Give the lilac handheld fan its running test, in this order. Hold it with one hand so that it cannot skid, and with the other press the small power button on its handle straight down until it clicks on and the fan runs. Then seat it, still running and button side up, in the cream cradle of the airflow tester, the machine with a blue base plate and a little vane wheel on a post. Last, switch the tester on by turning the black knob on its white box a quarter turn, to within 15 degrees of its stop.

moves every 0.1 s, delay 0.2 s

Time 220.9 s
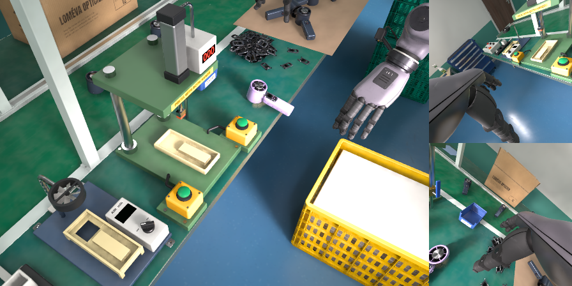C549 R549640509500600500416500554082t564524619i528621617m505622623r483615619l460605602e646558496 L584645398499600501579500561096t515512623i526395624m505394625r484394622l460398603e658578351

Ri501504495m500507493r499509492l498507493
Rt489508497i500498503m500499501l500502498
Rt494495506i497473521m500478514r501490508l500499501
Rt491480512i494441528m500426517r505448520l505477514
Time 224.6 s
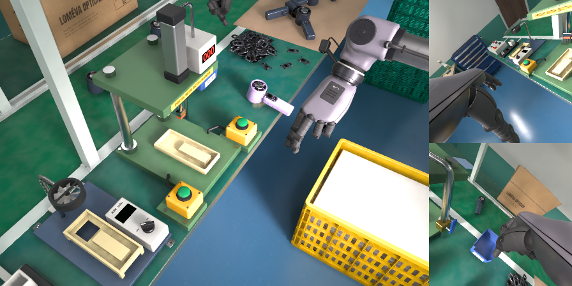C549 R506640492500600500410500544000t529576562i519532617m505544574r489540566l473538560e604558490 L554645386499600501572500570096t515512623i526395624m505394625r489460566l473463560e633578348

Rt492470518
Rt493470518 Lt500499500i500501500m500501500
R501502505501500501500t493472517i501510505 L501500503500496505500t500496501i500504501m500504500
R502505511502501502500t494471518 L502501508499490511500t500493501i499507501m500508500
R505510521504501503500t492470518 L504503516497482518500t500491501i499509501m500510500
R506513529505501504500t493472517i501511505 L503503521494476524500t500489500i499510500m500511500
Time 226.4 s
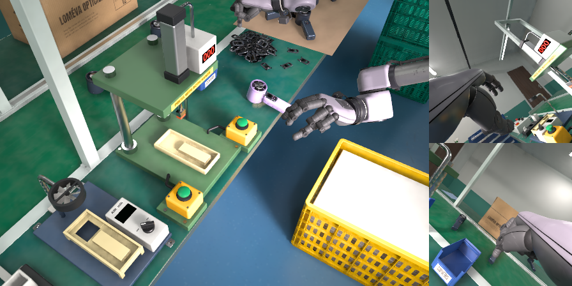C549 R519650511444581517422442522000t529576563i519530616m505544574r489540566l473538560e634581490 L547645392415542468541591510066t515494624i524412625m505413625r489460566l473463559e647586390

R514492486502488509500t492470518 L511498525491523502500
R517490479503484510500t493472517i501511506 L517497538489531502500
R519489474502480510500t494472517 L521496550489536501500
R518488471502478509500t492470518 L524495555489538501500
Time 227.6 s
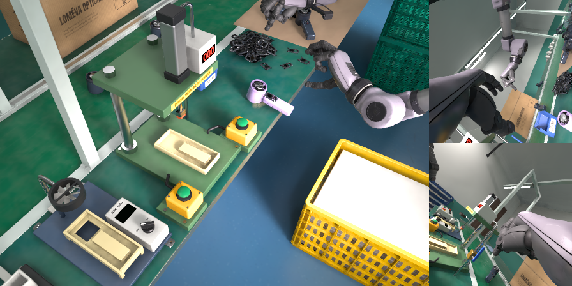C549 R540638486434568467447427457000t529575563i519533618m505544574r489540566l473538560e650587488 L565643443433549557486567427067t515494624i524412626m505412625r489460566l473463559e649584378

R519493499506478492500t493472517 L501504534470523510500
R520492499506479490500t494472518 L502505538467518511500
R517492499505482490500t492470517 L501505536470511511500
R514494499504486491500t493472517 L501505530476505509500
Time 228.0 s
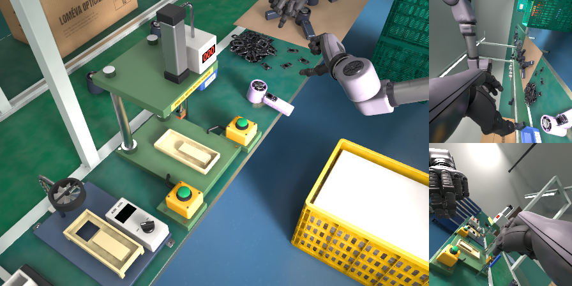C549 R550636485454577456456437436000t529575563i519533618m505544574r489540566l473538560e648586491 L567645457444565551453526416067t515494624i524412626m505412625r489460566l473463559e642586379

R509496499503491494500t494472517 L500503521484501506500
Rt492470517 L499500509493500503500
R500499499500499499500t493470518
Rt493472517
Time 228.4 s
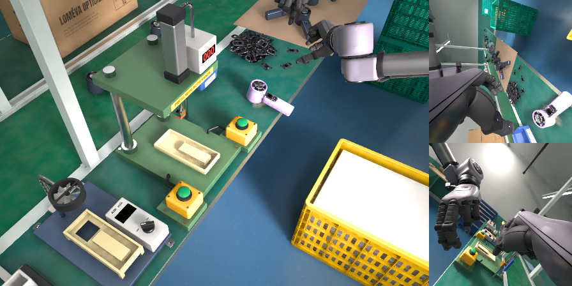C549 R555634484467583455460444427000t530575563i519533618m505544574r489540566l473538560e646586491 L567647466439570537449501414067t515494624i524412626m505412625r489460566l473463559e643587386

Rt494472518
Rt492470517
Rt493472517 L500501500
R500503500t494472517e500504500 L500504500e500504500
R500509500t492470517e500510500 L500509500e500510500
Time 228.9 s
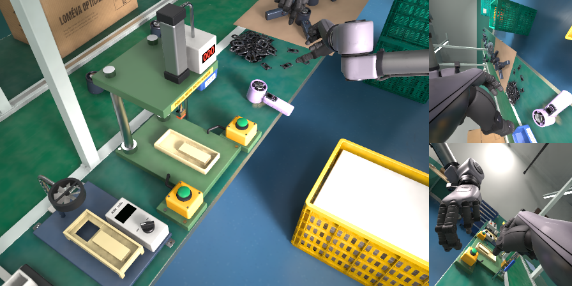C549 R554634484468583454460444427000t530575563i519533618m505544574r489540566l473538560e645586491 L566647466439570537449500414067t515494624i524412626m505412625r489460566l473463559e643587387

R500516500t493470518e500517500 L500515500e500517500
R500522500t493472517e500521500 L500521500e500521500
R500527500t494472517e499522501 L500527500e499522501
R500526500t492470517e499521501 L500527500e499522501
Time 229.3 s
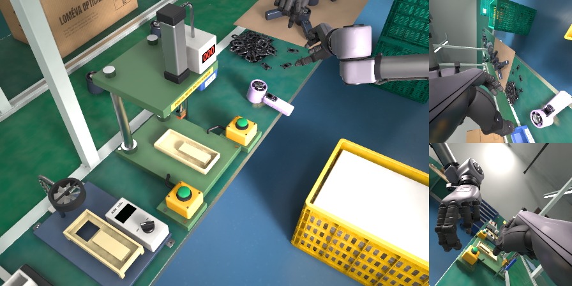C549 R554638484468583454460444427000t530575563i519533618m505544574r489540566l473538560e645589491 L566651466439570537448500414067t515494624i524412626m505412625r489460566l473463559e643590387

R500524500t493472517e499521501 L500524500e499521501
R500521500t494472517e500521500 L500520500e500521500
R500520500t492470517e501521500 L500520500e501521500
R500520500t493470517e500521500 L500521500e500521500
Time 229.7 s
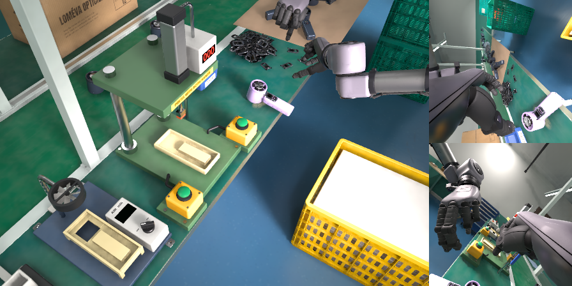C549 R554650484468583454460444427000t530575563i519533618m505544574r489540566l473538560e645601491 L566663466439570537449500414067t515494624i524412626m505412625r489460566l473463559e642602387

R500521500t493472517e500521500 L500521500e500521500
R500521500t494472517e500521500 L500520500e500521500
R500521500t492470517e500522500 L500520500e501521500
R500522500t493472516e500522500 L501522500e500522500
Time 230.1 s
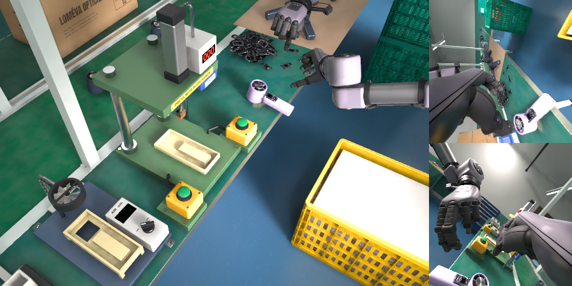C549 R554658484468583454460444427000t530575563i519533618m505544574r489540566l473538560e645609491 L566671466439570537448500414067t515494624i524412626m505412625r489460566l473463559e642611387

R500522500t494472517e500522500 L500522500e500522500
R500521500t492470517e500522500 L500522500e500522500
R500518500t493470517e501522499 L500518500e501521500
R500513500t493472516e502521498 L500513500e502520499
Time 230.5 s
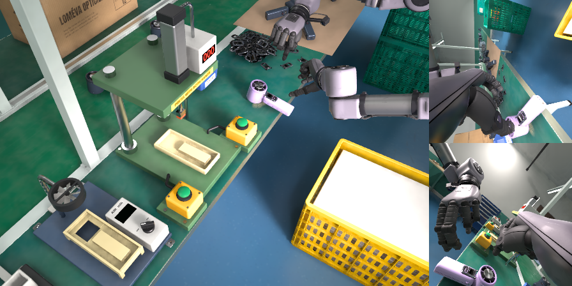C549 R554666484468583454460444427000t530575563i519533618m505544574r489540566l473538560e645616491 L567679466439570537448500414067t515494624i524412626m505412625r489460566l473463559e643617387

R500507500t494472517 L500507500
Rt492470517
Rt493472516
Rt494472517
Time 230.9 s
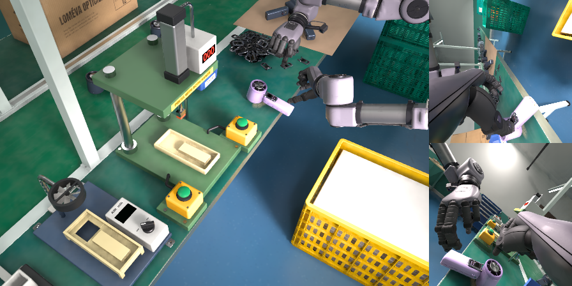C549 R554672484468583454460444427000t530575563i519533618m505544574r489540566l473538560e646624491 L567685466439570537449500414067t515494624i524412626m505412625r489460566l473463559e643625387

Rt492470517
Rt493470517 Lt500499500m500501500
Rt493472516 L495511501499500500500t500496500i500504500m500504500
Rt494472517 L488525503499501499500t500495500m500505500
Rt492470517 L482531505i500504500m500505500
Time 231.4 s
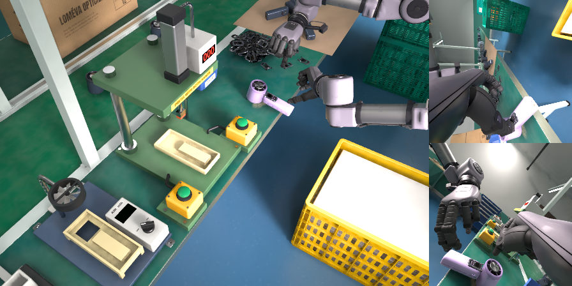C549 R554672484467583454460444427000t530575563i519533618m505544574r489540566l473538560e645624491 L567685466439570537448500414067t515494624i524412626m505412625r489460566l473463559e643625387

Rt493472516 L481530507t500499500i500501500m500501500
Rt494472517 L484525508499500500500t501490500i500505500m500505500r500500499l500499499
Rt492470517 L487518508t500499500i500502500m500501500r500500501l500499500
Rt493470517 L492511505t500495500i500503500m500504500r500499500
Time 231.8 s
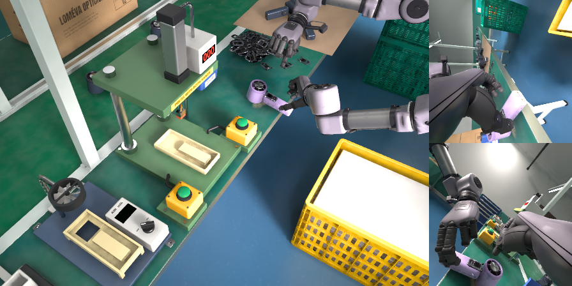C549 R554672484467583454460444427000t530575563i519533618m505544574r489540566l473538560e645624491 L559698468440571537448500415058t515490624i524416626m505417625r489460566l473463559e630627392

Rt493472516 Lt500503500i500499500m500499500r500500501l500500501
Rt494472517 L500501500500500500500
Rt492470517 Lt500503500i500499500m500498500
Rt493472516
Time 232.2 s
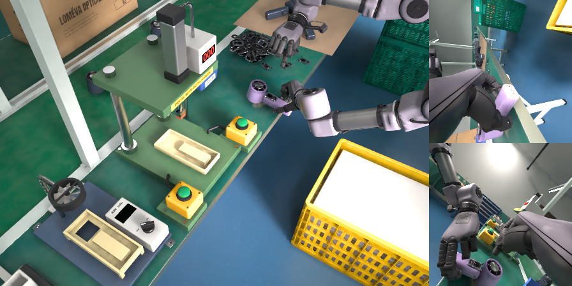C549 R554672484467583454460444427000t530575563i519533618m505544574r489540566l473538560e645624491 L556702470440571537448500415052t515486625i524418626m505420625r489460566l473462559e627627394

Rt494472517 Lt500499500i500501500m500501500
R498507494498503500500t492470517 Lt500495500i500504500m500504500
R495516484495508500500t493470517 Li500505500m500505500
R493523477493511500500t493472516 L500500499t500495500i500505500m500505500
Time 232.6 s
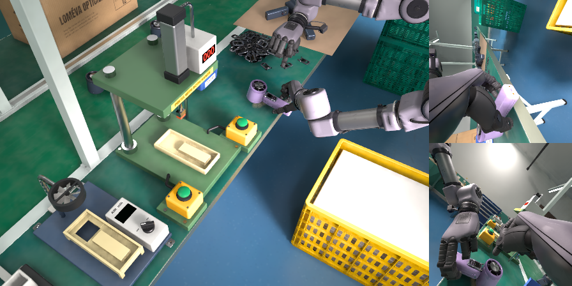C549 R554673484467582454459444428000t530575563i519533618m505544574r489540566l473538560e645624490 L556702470440571537447500415052t515487625i524419626m505420625r489460567l473462560e627627394

R493524476492511500500t494472517 Lt500496500i500505500m500505500
R493521480493510500500t492470517 Lt500496500i499505500m500505500
R494516484495508500500t493472516 Lt500496500i499506500m500505500
R497511489497506500500 Lt500496500i499506500m500505500
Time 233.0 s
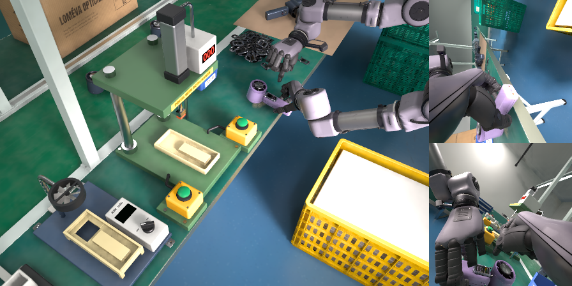C549 R551682474460578451449437442000t530575563i519533618m505544574r489540566l473538560e646624486 L556702470440571537447500415040t515481625i523426626m505426625r489460567l473462560e627627394

R499505495t492470517 Lt500495500i499506500m500505500
Rt493470517 Lt500499500i500502500m500501500
Rt493472516 Lt501486497i499507498m500505498r500500498l500500499
Rt494472517 Lt502475493i499512497m500511496r500500497l500500497
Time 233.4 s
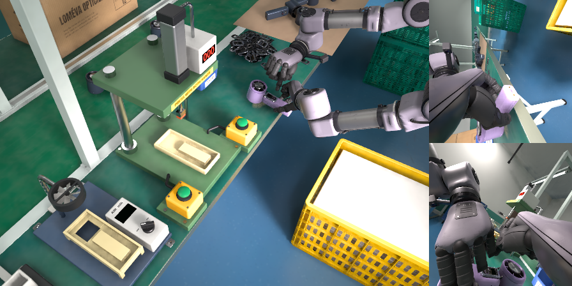C549 R550685472458576451446435446000t530575563i519533618m505544574r489540566l473538560e645624485 L557702470440571537447500415034t515479625i523430626m505430626r489460567l473462560e627627394

R499505500t492470517 Lt503468489i499516495m500514494
R498513501500501501500t493472516 Lr500500497
R497517502 Lt503469489i499517495m500516494r500500497l500500498
R497516502500501500500t492470517 Ll500500498
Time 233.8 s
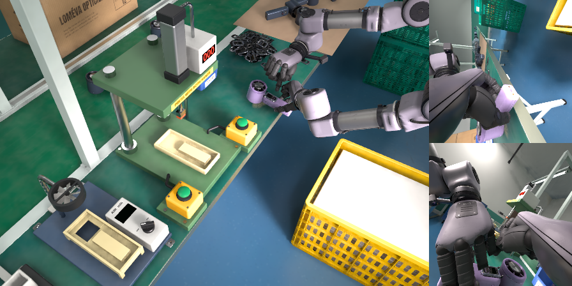C549 R549687472457576451446435446000t530575563i519533618m505544574r489540566l473538560e644623487 L556702470440571537447500415031t515476624i522431625m505430625r489460563l473462557e627627394

R498512501t493470517 Lr500500497l500500498
R499510500t493472516 Ll500499498
R500508500t494472517 Lr500499497l500499498
R501507499t492470517
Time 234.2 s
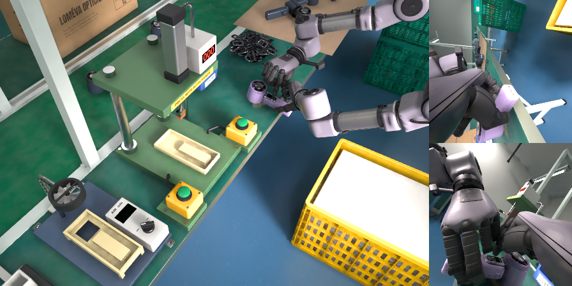C549 R548692472456576452446435447000t530575563i519533618m505544574r489540566l473538560e640622490 L557702470440571537447500415031t515476624i522431625m505430625r489460560l473462554e627627394

R501506499t493472516 Lr500499498l500499498
R501505499
R501504499t492470517i501511505 Lt504470490m500515495r500499498l500499499
Rt493470517i501513506 Lt503471490l500499499
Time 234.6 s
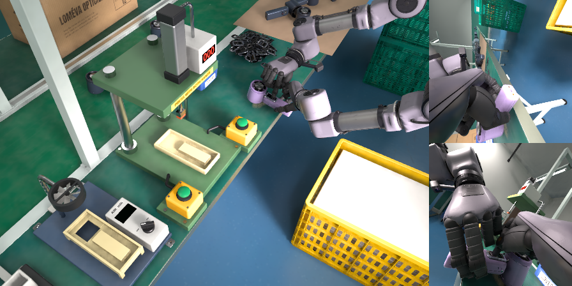C549 R548694473457576451446435447000t530575563i519533618m505544574r489540566l473538560e637621492 L557702470440571537447500415031t515476624i522431625m505430625r488459557l473461552e627627394

Rt493472516i501515507 Lt503469489r500499499
Rt494472517i501516507 Lr500499500
Rt492470517i501518508 Lr500499500
Rt493472516i502520508
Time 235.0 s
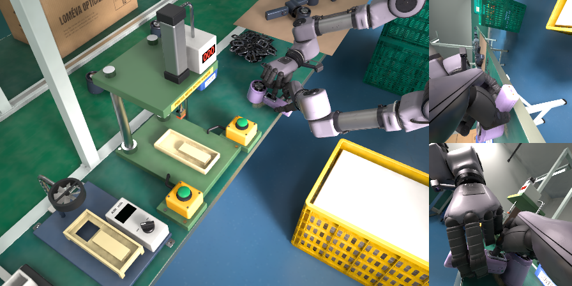C549 R547694472457576451446435447000t530575563i519533618m505544574r489540566l473538560e637620493 L557702470440571537447500415031t515476624i522431625m505431625r488458556l472460550e627627394

Ri502521509
Rt492470517i502523509
Rt493470517i502524509
Rt493472516i502526510
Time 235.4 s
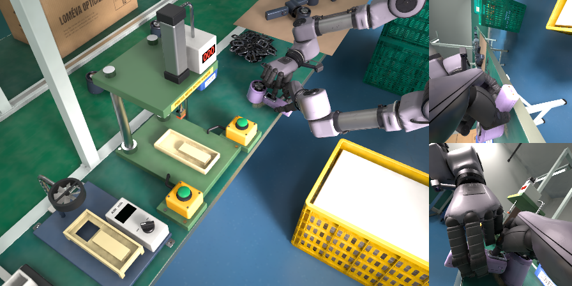C549 R548694473457576452446435447000t530575563i519534618m505544574r489540566l473538560e637620493 L557702470440571537447500415031t515476624i522431625m505431625r488457556l472460550e627627394

Rt494472517i502527510
Rt492470517i502529510
Rt493472516i503531510
hold
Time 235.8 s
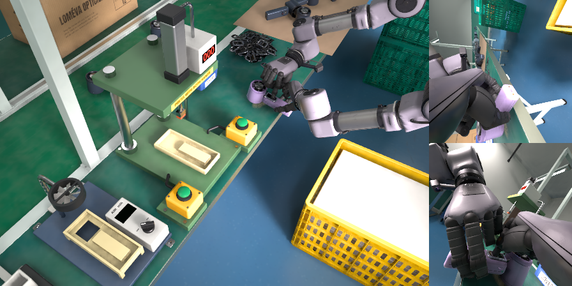C549 R547694472456576452446435447000t530575563i519533618m505544574r489540566l473538560e637620492 L557702470440571537447500415031t515476624i522431625m505430625r488457556l472460550e627627394

Rt492470517
Rt493470517
Rt493472516
Rt494472517i502529510
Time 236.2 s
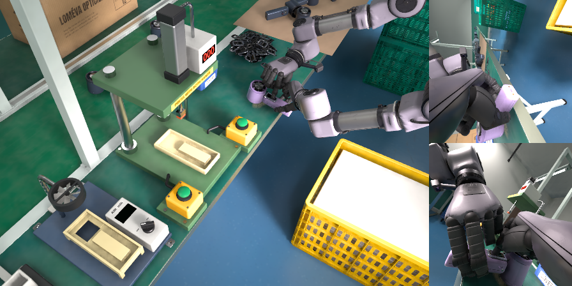C549 R548694473457576452445435447000t530575563i519534619m505544574r489540566l473538560e637620493 L557702470440571537447500415031t515476624i522431625m505431625r488457556l472460550e627627394

Rt492470517
Rt493472516i502528510
Ri502528510
Rt492470517
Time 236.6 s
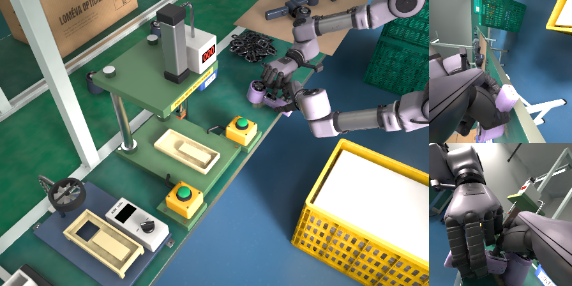C549 R547694472456576452446435447000t530575563i519533618m505544574r489540566l473538560e637620492 L557702470440571537447500415031t515476624i522431625m505430625r488457556l472460550e627627394

Rt493470517
Rt493472516i502528510
Rt494472517
Rt492470517i502527510
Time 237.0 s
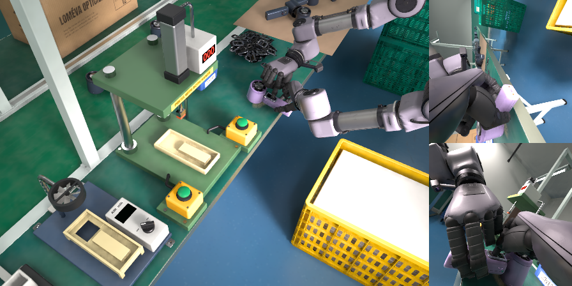C549 R547694472456576451446435447000t530575563i519533618m505544574r489540566l473538560e637620492 L557702470440571537447500415031t515476624i522431625m505431625r488457556l472460550e627627394

Rt493472516
hold
Rt492470517
Rt493470517
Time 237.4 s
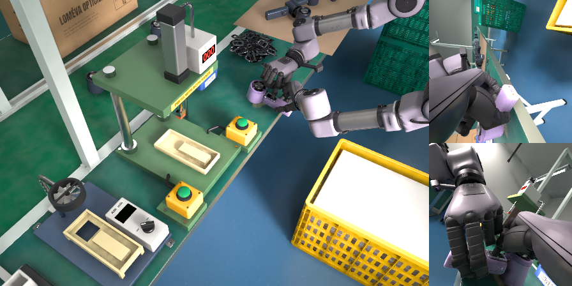C549 R547694472456576451446435447000t530575563i519533618m505544574r489540566l473538560e637620493 L557702470440571537447500415031t515476624i522431625m505431625r488457556l472460550e627627394

Rt493472516
Rt494472517i502526509
Rt492470517
Rt493472516
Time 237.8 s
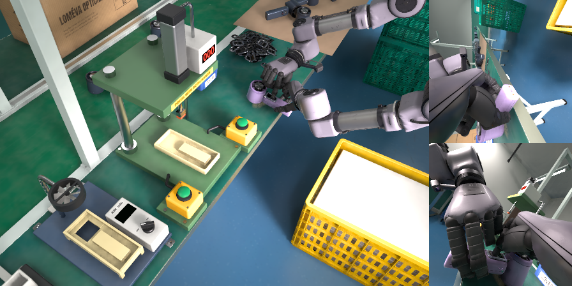C549 R547694472456576451446435447000t530575563i519533618m505544574r489540566l473538560e637620493 L557702470440571537447500415031t515476624i522431625m505430625r488457556l472460550e627627394

Rt493472517i502528511
Rt492470517i502530512
Rt493470517
Rt493472516i503531512
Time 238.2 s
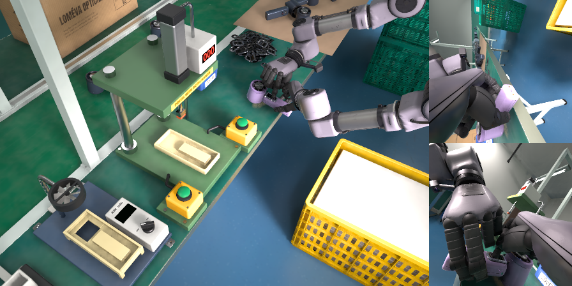C549 R547694472456576451446435447000t530575564i519529616m505544574r489540566l473538560e637620492 L557702470440571537447500415031t515476624i522431626m505430625r488457556l472460550e627627394

Rt492470517
Rt493470517i503532512
Rt494472517
Ri503533513 Lt505469490i499518495m500516494
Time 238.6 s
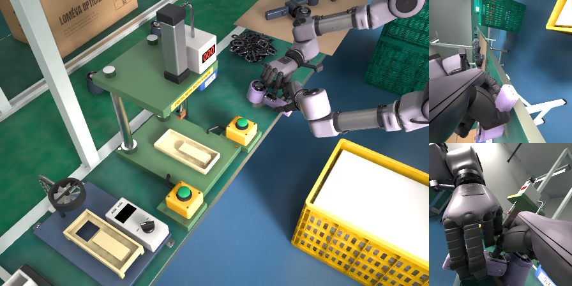C549 R547694472456576451446435447000t530575564i519529616m505544574r489540566l473538560e637620492 L557702470440571537447500415031t515476624i522431626m505430625r488457556l472460550e627627394

Rt492470517
Rt493472516i503534513
Ri503533511
Rt494472516
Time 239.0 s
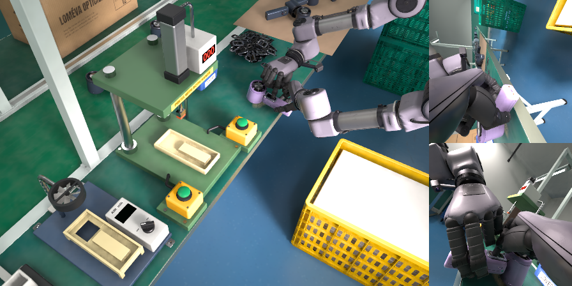C549 R548694473457576452445435447000t530575564i519533618m505544574r489540566l473538560e637621492 L557702470440571537447500415031t516477625i522432625m505431625r488457556l472460550e627627394

Rt493472516
R501500499t492470517 Lt503468489i499516495m500514495
R503489502
R505476507t493472516 L500499500
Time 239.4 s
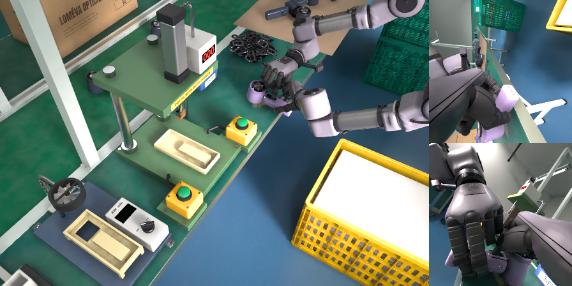C549 R548694473457576452445435447000t530575564i519534619m505544574r489540566l473538560e637621492 L556702470440571537447500415031t516477625i522432625m505432625r488457556l472460550e627627394

R510466516t492470517i502521508 L500494500
R513463526t493471517i501513506 L500488500
R519464533500501500500t494472517i501511505 L500482500
R524467537501502501500t494472516i501510505 L500477499
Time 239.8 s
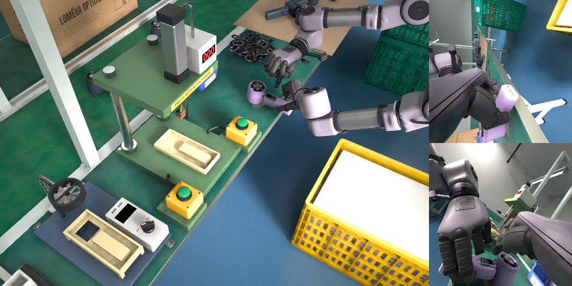C549 R551682479457576452445435447000t530575564i519534618m505544574r489540566l473538560e649625488 L556699470440571537447500415031t516477625i522432625m505431625r488457556l472460550e628627393

R532474537502505501500t493472516 L498472494500498500500
R538480535504508502500t492470517i501512506 L496469488500497499500
R542486532505510502500t492471516i501511506 L493467479500494499500
R544488531505510502500t494472517 L490467470500492499500
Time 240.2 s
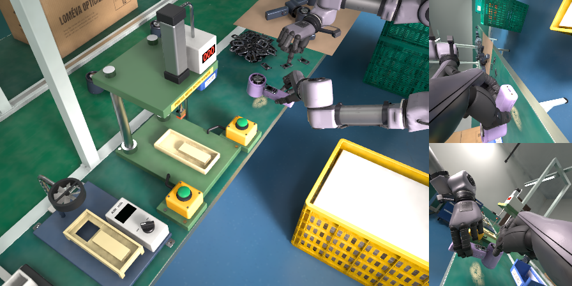C549 R564671494453578458442437448000t530575564i519531617m505544574r489540566l473538560e667627493 L556688467440572535449500414031t516477625i522432625m505431625r488457556l472460550e632627389

R544488532505510502500i501512506 L488468465500491498500t502468488
R543488531506511503500t493472516i501510505 L487470462500491498500
R543488531506511503500t493473516i501510505 L486474457500492499500
R541490528505510502500t492471516 L488481454500494500500
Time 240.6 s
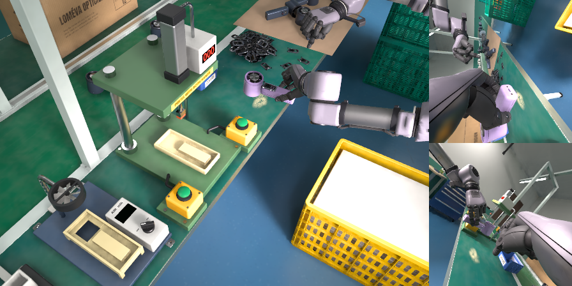C549 R579666506446579470437439452000t530575564i519534618m505544574r489540566l473538560e686626498 L552676455438574528459501409030t516477624i522431625m505431625r488457556l472460550e633626379

R534491525504508502500t493472516 L488488452500496500500
R526493520503507502500t494473516 L487493450
R513497510502504501500t493471517 L488497449
R504500503t494472517 L488499449
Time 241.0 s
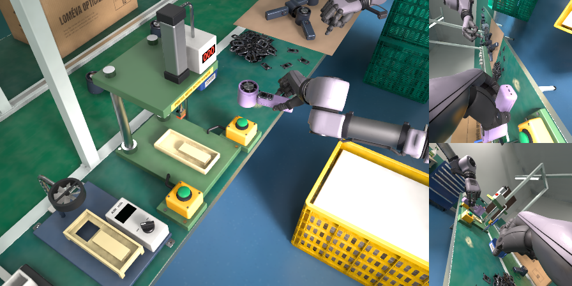C549 R595662518441579483433440456000t530575564i519533618m505544574r489540566l473538560e709616511 L547669435438575524466501406030t516477624i522431625m505431625r488457556l472460550e629621359

L488500449
R500500500t493472516 L489500449
Rt493473516 L489501449
Rt492470517 L489501449
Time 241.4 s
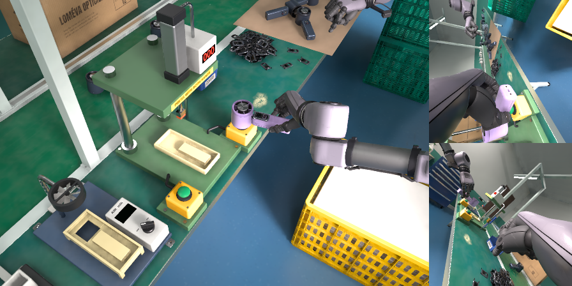C549 R597661520440579485432441457000t530575564i519533618m505544574r489540566l473538560e713612515 L542668414438574524466501406030t515477624i522431625m505431625r488457556l472460550e623612340

Rt493471517 L489500450
Rt494472517 L490500453t502469490m500515494
Rt494472516 L491500458
Rt493473516 L492500464
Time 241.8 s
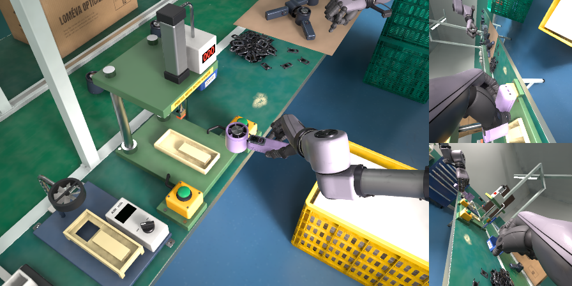C549 R597661520440579485432441457000t530575564i519533618m505544574r489540566l473538560e713612515 L537669391438574524466501406030t515477624i522431625m505431625r488457556l472460550e619598324

Rt492470516 L494500472
Rt492471516 L496500479
Rt494472517 L497500489
L499500497
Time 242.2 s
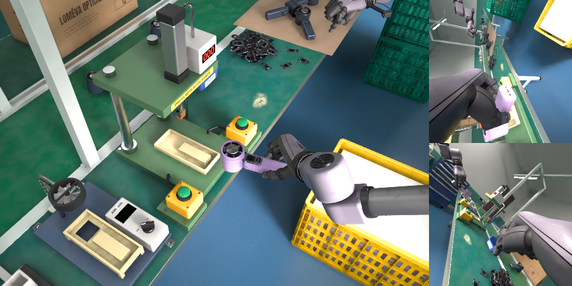C549 R597661520440579485432441457000t530574564i519532618m505544574r489540566l473538560e713612515 L534669379437574524466501406031t515477624i522432625m505431625r488457556l472460550e617593320

Rt493472516
Rt493473516
Rt492471516
Rt493473516 B500501500
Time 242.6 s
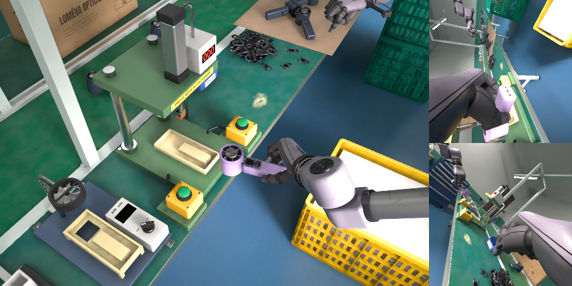C549 R597661520440579485432441457000t530574564i519532618m505544574r489540566l473538560e713612514 L534669377437574523466501406031t515477624i522432625m505431625r488457556l472460550e616591319

B500507498
Rt492471517 B500517494
Rt494472517 B501527491
B501537488
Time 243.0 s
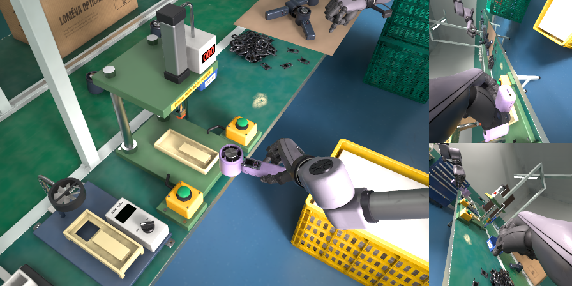C549 R597661519440579486432441457000t530574564i519532618m505544574r489540566l473538560e713612513 L533669377437574524466501406031t515477624i522432625m505431625r488457556l472460550e616591318

Rt493472516 B502546486
Rt493473516 L499499498 B502553483
Rt492471517 B502559481
Rt493471516 Lt504468489 B503565479
